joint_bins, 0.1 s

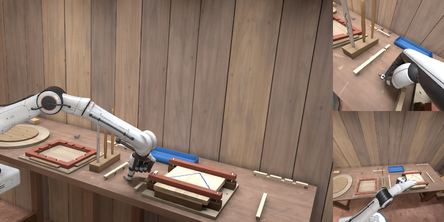R joints 64 57 62 17 86 -111, 482 -503 25, -6 30 -95, 98 19 0, 0, tips 21 57 176, 23 76 178, 9 62 98, -14 57 88, -30 57 79. Torso joints 530. Base. Camera -863 -1255 790, 88 38 -27, 41 -91 6

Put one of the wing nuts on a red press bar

128 128 128 128 128 128 1 128 128 128 128 128 128 128 128 127 128 128 127 127 129 127 128 128 128 128
